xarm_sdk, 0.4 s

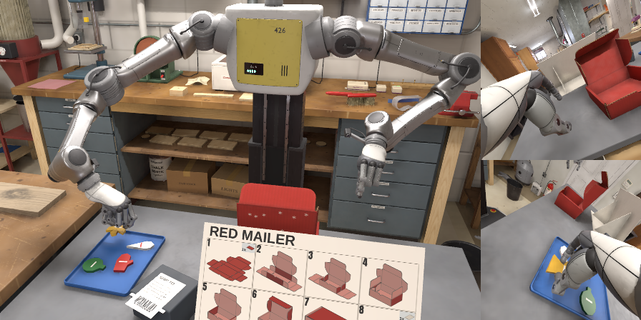R 606 -323 890, 1 -1 -100, -2 100 -1, 12, tips 16 31 122, 18 70 123, 7 47 73, -11 45 65. L 394 335 995, 42 -15 -89, -91 -7 -42, 34, tips 13 -16 134, 16 -86 136, 7 -47 81, -11 -44 72. Base. Camera 1429 289 1568, -86 -26 -43, -28 96 -1
right.set_servo_cartesian([605.5, -322.7, 889.6, -179.6, 0.5, -179.0])
right.set_gripper_position(96)
right.move_thumb(16.4, 30.5, 122.0)
right.move_index(17.9, 69.7, 123.4)
right.move_middle(6.8, 47.1, 72.6)
right.move_ring(-10.7, 44.5, 64.6)
left.set_servo_cartesian([394.3, 335.1, 995.1, -154.9, -9.4, -89.8])
left.set_gripper_position(275)
left.move_thumb(13.0, -16.5, 134.3)
left.move_index(16.4, -85.8, 135.8)
left.move_middle(6.8, -46.8, 80.7)
left.move_ring(-10.6, -43.7, 71.7)
base.move(0.0, 0.0, 0.0)

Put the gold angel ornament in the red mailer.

right.set_servo_cartesian([605.3, -321.7, 892.1, -179.9, 0.3, -179.0])
right.set_gripper_position(0)
right.move_thumb(16.5, 32.8, 121.7)
right.move_index(18.4, 67.5, 122.9)
right.move_middle(6.8, 47.2, 72.9)
right.move_ring(-10.7, 44.4, 65.0)
left.set_servo_cartesian([394.3, 335.1, 995.0, -154.9, -9.5, -89.8])
left.move_thumb(13.3, -16.9, 134.4)
left.move_index(16.4, -86.0, 135.8)
left.move_middle(6.8, -46.8, 80.8)
left.move_ring(-10.5, -43.7, 71.8)
